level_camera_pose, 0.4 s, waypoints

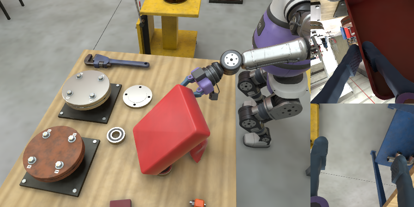R 260 609 1238, 0 100 0, -20 0 -98, 100. L 28 607 525, -86 37 -34, 35 -4 -94, 2. Camera 809, -5 77 64, 100 6 0
R565652560500600500480500402100 L507652381414537466535496406002

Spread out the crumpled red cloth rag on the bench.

L487647390413536466535495406000
